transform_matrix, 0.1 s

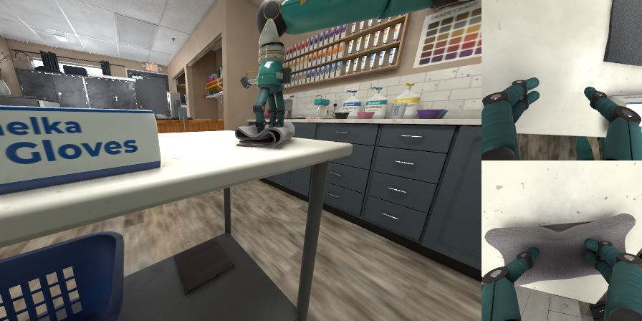R 470 -347 884, 0 -1 -100, 40 -92 1, 69, tips 0 -44 146, 12 42 146, -12 43 146. L 498 291 972, 30 0 -95, 1 -100 0, 70, tips 0 44 146, 12 -42 147, -12 -43 147. Head -34 14. Camera 166 -53 906, 80 -55 -25, -56 -83 0
right matrix: 0.917 0.398 0.005 0.470 0.398 -0.917 -0.007 -0.347 0.001 0.009 -1.000 0.884; gripper: 0.069; thumb: 0.000 -0.044 0.146; index: 0.012 0.042 0.146; middle: -0.012 0.043 0.146
left matrix: 0.954 0.009 0.298 0.498 0.009 -1.000 0.003 0.291 0.298 0.000 -0.955 0.972; gripper: 0.070; thumb: 0.000 0.044 0.146; index: 0.012 -0.042 0.147; middle: -0.012 -0.043 0.147
head: -0.600 0.249

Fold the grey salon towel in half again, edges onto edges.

right matrix: 0.969 0.249 0.004 0.470 0.249 -0.969 -0.008 -0.352 0.002 0.008 -1.000 0.883; gripper: 0.070; index: 0.012 0.043 0.146; middle: -0.012 0.043 0.147
left matrix: 0.955 0.009 0.298 0.499 0.009 -1.000 0.003 0.290 0.298 -0.001 -0.955 0.972; index: 0.012 -0.043 0.147
